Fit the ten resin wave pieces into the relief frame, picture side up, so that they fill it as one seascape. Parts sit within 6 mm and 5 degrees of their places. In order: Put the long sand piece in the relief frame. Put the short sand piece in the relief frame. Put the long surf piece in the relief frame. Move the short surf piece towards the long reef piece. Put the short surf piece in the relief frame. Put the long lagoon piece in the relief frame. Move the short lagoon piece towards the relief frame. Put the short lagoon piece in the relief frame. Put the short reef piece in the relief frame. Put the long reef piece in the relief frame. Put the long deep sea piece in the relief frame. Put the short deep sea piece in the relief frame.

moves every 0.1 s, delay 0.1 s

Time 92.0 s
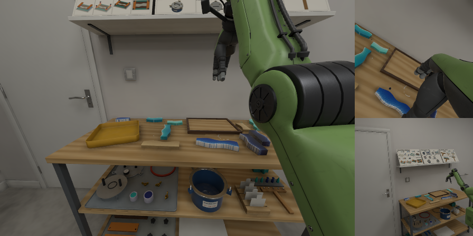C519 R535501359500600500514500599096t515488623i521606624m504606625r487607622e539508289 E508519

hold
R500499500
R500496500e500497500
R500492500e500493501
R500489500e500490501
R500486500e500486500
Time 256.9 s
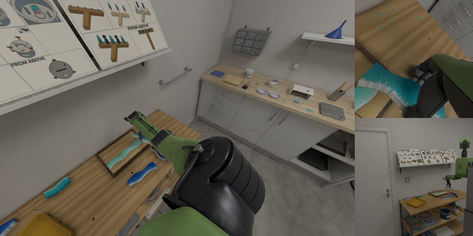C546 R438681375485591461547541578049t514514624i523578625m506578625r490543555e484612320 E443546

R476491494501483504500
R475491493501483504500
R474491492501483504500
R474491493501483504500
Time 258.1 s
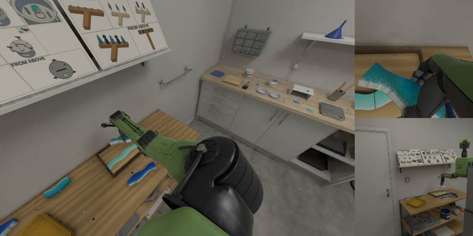C546 R409671367502593463477536590049t514514624i523578625m506578625r490543555e471607316 E443546

R477489490504483503500
R477489489504483502500t503534491
R477487490505483502500
R477488489505483502500
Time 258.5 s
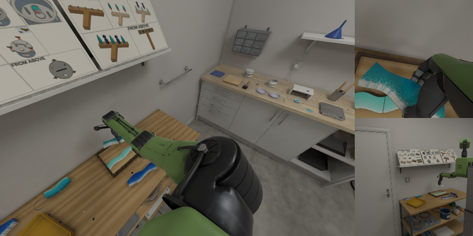C546 R400667363507595470455530584049t514514624i523578625m506578625r490543555e467605314 E443546

R477490489505484502500
R477491490505485502500
R479491491505486502500
R483492492505487502500
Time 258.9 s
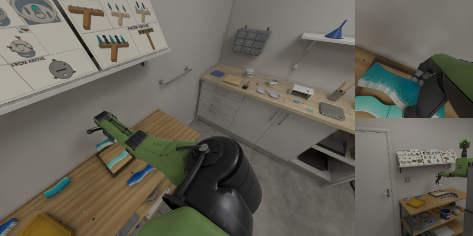C546 R391663360511597479436523573049t514514624i523577625m506578625r490543555e462601312 E443546

R487493493504490502500
R491495494502494501500
R496497497501497500500
hold
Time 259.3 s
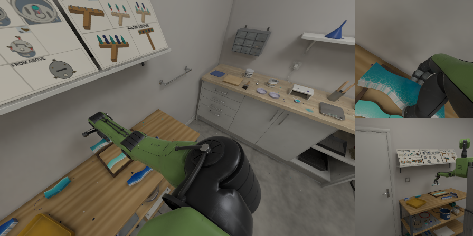C546 R386661357512598486426518565049t514514624i523577625m506578625r490543555e460600310 E443546

R500499499
hold
R500500499
R500503499e500504500
R500509500e500510500
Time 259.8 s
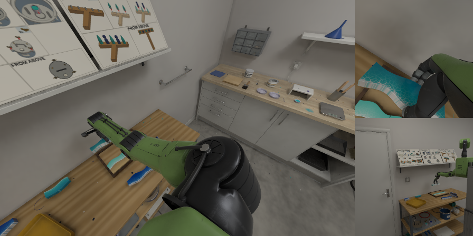C546 R385660357512598486425518564049t514514624i523577625m506578625r490543555e460600310 E443546

R500516500e500518500
R500522500e500521500
R500527500e499521500
R500527500e499520500
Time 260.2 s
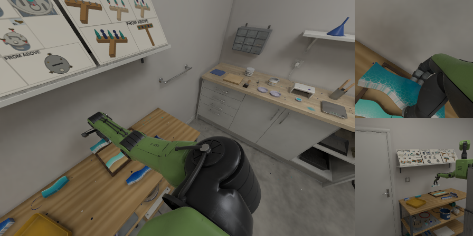C546 R386661357512598486425518564049t514514624i523577625m506578625r490543555e460600310 E443546

R499523500e499521500
R499520500e500523500
R500522499e500524500
R500522499e500523500
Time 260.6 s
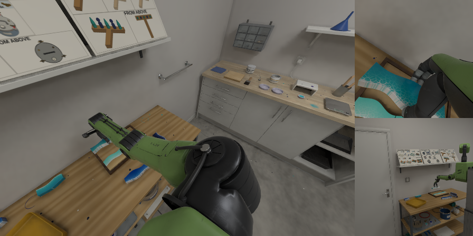C546 R385662357512598486425518564049t514514624i523577625m506578625r490543555e460599310 E443546

R500521500e500522500
R500521500e500522500
R500520500e500522500
R500521499e500522500
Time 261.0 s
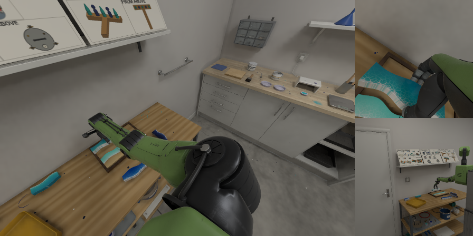C546 R385662357512598486425518564049t514514624i523577625m506578625r490543555e460599310 E443546

R500521499e500522500
R500520499e500522500
R499515500e501523500
R499509500
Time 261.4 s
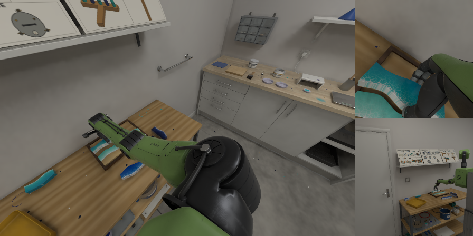C546 R386662357512598486425518564049t514514624i523577625m506578625r490543555e460599310 E443546

hold
hold
R501499499t504535491
hold
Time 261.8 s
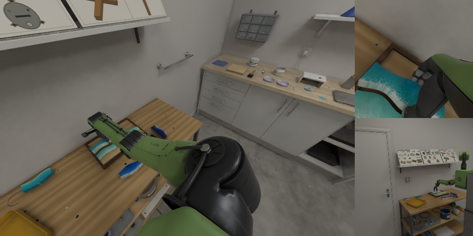C546 R385661357512598486425518564049t514514624i523577625m506578625r490543555e460599310 E443546

hold
R500500500
R500501500501500501500
R500501501
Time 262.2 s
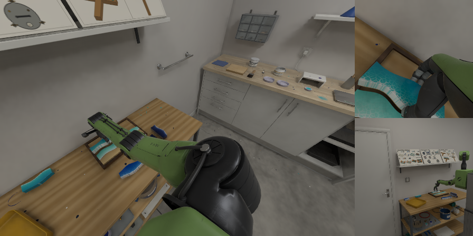C546 R385661357512598486425518564049t515514624i523578625m506578625r490543555e460600310 E443546

R500502501501500501500
R500502501
R500503500
R500503500
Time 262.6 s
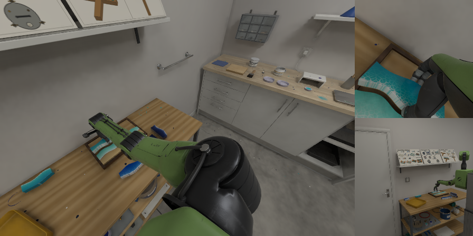C546 R385662358511599487425516564049t515513624i523578625m506578625r490543555e460600310 E443546

R499502500
R500503500
R500503500
R500504500
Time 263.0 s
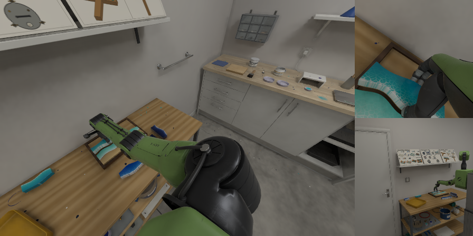C546 R385663358511599487425516564049t515514624i523578625m506578625r490543555e460600310 E443546

R500504500
R500504500
R500504499
R500502500e501504500
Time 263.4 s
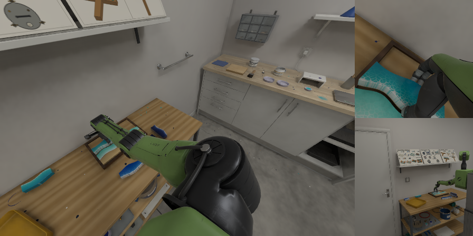C546 R385665358511599487425516564049t515513624i523578625m506578625r490543555e459599310 E443546

R500502499
R501502499
R500501499
R499501499
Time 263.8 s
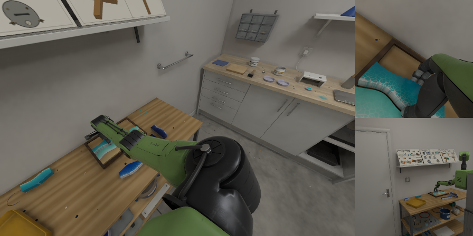C546 R386666358511599487425516564049t515513624i523578625m506578625r490543555e460599310 E443546

R499501499
hold
R501502499t502535491
hold
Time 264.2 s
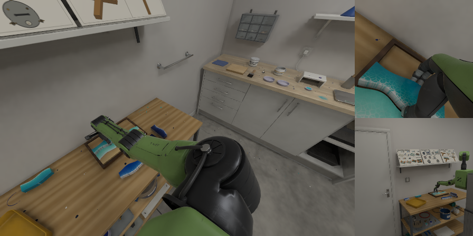C546 R385666358511599487425516564049t515513624i523578625m506578625r490543555e459599310 E443546

R501502499
R500499500
hold
hold
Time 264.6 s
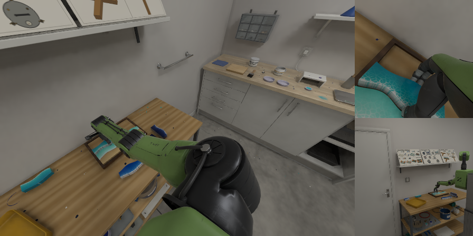C546 R385666357511599487425517564049t515514624i523578625m506578625r490543555e459598310 E443546

hold
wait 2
R500499500t501520497i499490499m500490498
Rt500502500i500499500m500499500
Rt500499500i500501500m500501500
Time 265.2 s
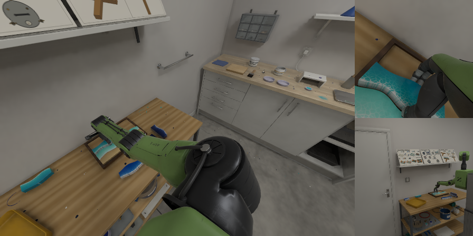C546 R386666358511599487425516564050t515513624i523578625m506578626r490543555e459599310 E443546

Rt500498500i500503500m500503500
R500499500t500497500i500503500m500503500
Rt500496500i500504500m500504500r500499502
Rt500498500i500502500m500502500r500499505
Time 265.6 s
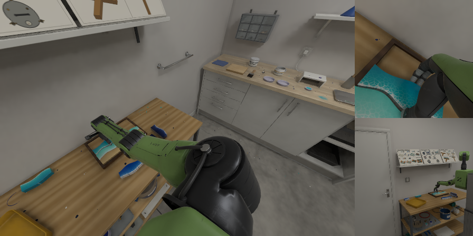C546 R385666358511599487425516564057t515510625i523581625m506582626r490543555e459599310 E443546

Rt500501500r500499506
Rr500499505
Rt500502500r500499505
Rr500499504
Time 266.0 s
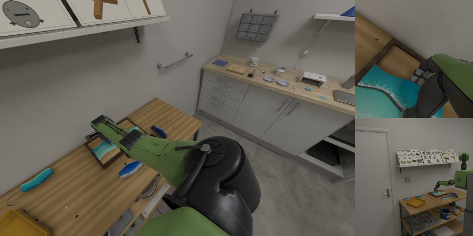C546 R385666358511599487425516564059t515509625i524583625m506583626r490541562e459599310 E443546

Rt500501500
hold
Rr500500501
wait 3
R501499499
R502499498
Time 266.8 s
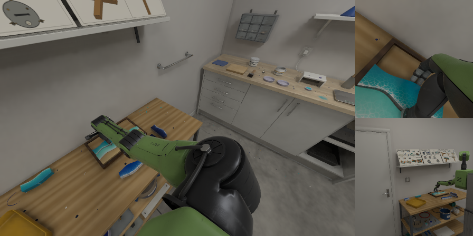C546 R386666358511599487425516564058t515510625i524583625m506583626r490540566e459599310 E443546

R503500497
R502500497
R501500497
R501500497
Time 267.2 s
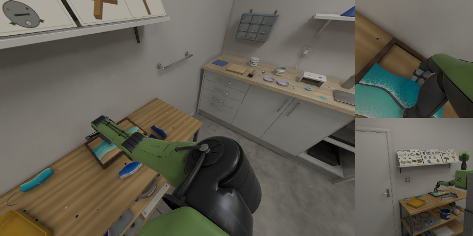C546 R386666357511599487425516564058t515510625i524583625m506584626r490540566e461602309 E443546

hold
R502500498m500499499
hold
R501500498
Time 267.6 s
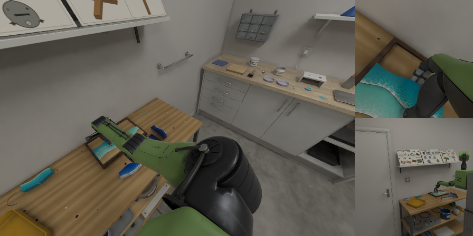C546 R387666356510599487425516564058t515510625i524583625m506584626r490540566e462603309 E443546

R501500498m500498500
R501500497m500497500
R501500498
R500500499i500498500
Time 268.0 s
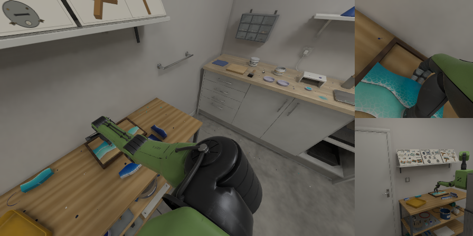C546 R387666356510599487425516564059t515510625i524584625m506585625r490540566e462604308 E443546

R499499500m500496500
R498498500i500497500m500496500
R498496500m500496500
R499494500m500496499
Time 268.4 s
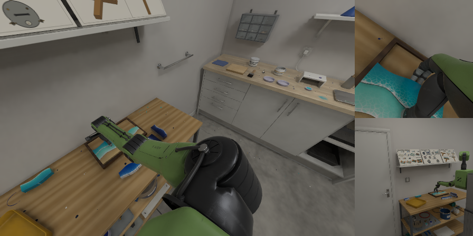C546 R387666356511599487425516564058t515510625i524583625m506584626r490540566e462603308 E443546

R499494500
R500496500i500501500
hold
hold
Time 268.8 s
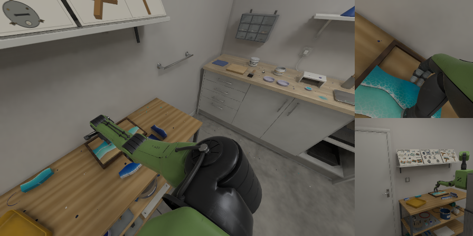C546 R386664356510599487425516564056t515510625i524582625m506581625r490540566e461603309 E443546

hold
R500499500m501500500
R500494500e500494500
R500485500m500501500e500486500
R500477500m499502501e501480500
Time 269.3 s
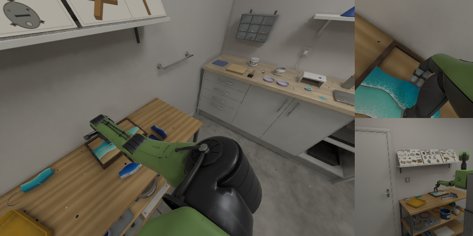C546 R386663356511599487425516564056t515510625i524583625m507581625r490540566e462604308 E443546

R500474499e501479499
R500477499m500501500e501479499
R500483500e500478500
R500492500
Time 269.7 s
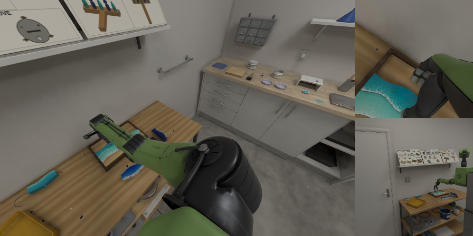C546 R386663356510599487425516564057t515510625i524583625m506583625r490540566e462604309 E443546

hold
hold
hold
hold
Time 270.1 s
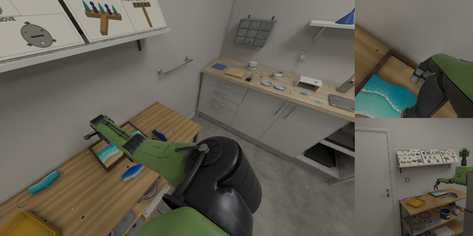C546 R386664356511599487425516564057t515510625i524583625m506583625r490540566e462603309 E443546

hold
B500500506
B501500516
B502500529
R498500499500500500500 B503500541
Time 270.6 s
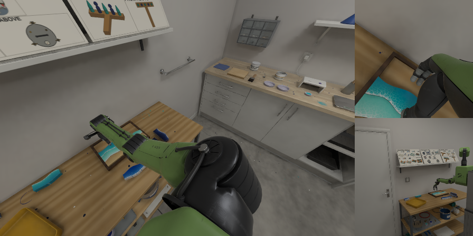C546 R386663356510599487425516564057t515510625i524583625m506583625r490540566e462603309 E443546

B504500551
R498500499 B505500560
R499500499 B505500568
B505500575
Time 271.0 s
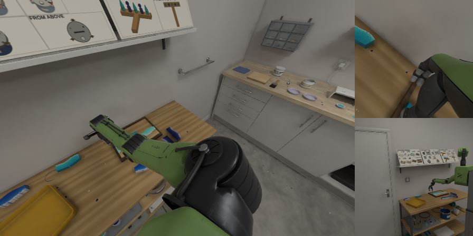C546 R386663356510599487425516564057t515510625i524583625m506583625r490540566e463603309 E443546

B506500580
R500500499 B506500583
B506500585
B506501583
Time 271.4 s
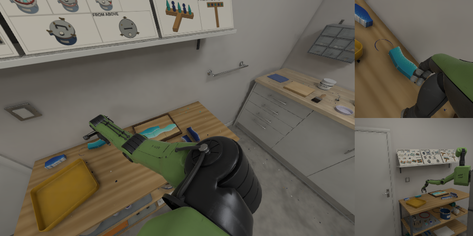C546 R386663355510599487425516564057t515510625i524583625m506583625r490540566e464603310 E443546

B506500581
B506500576
B505500571
B505500563
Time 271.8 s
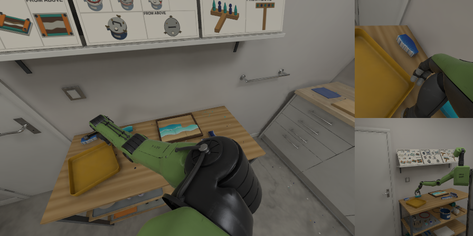C546 R386663356510599487425516564057t515510625i524583625m506583625r490540566e464603309 E443546

B504500553
R501499500 B503500543
B502500532
B502500520
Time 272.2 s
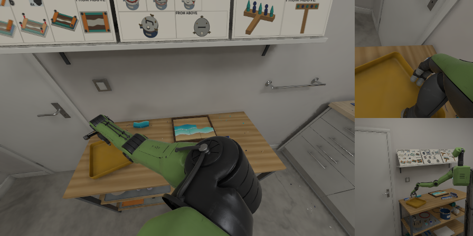C546 R386663356510599487425516564057t515510625i524583625m506583625r490540566e463603309 E443546

R501500500
R501500501
hold
hold
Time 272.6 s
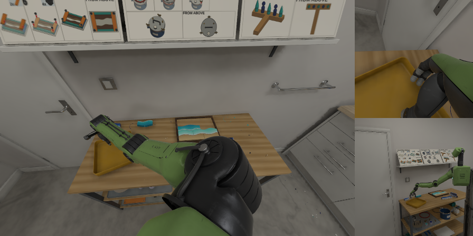C546 R386664356511599487425516564057t515510625i524583625m506583625r490540566e462603308 E443546

hold
hold
R500500500
hold
hold
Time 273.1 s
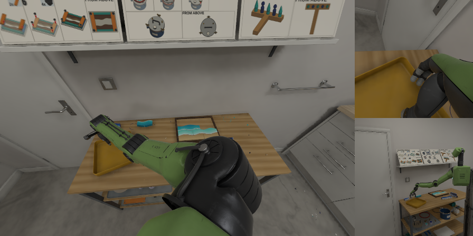C546 R386663356510599487425516564057t515510625i524583625m506583625r490540566e462603309 E443546

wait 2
R505501508500502500500t500496500i500504500m500504500
R512502517501505500500
R521502528502508500500t500497500
R526502535502510500500
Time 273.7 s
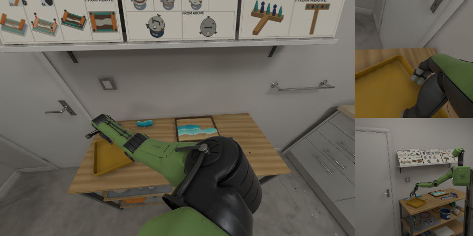C546 R388664359510599487427516566063t515508625i524586625m507586625r490540566e463603310 E443546

R529502539502511500500
R530503539502512500500
R532504539503512500500
R533503538503511501500
